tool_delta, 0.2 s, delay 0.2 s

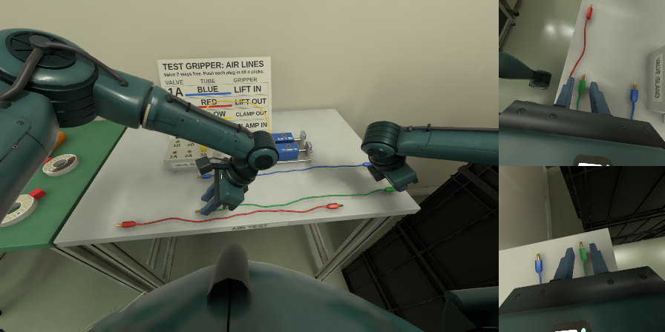R 407 394 328, 64 76 8, 12 1 -99, 29. L -108 397 259, -63 77 -8, -13 0 99, 29. Base. Head -4 45. Camera 437, 0 71 70, 100 0 0

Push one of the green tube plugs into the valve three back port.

R488498513501500499500 L492504511501500499500 B500500500
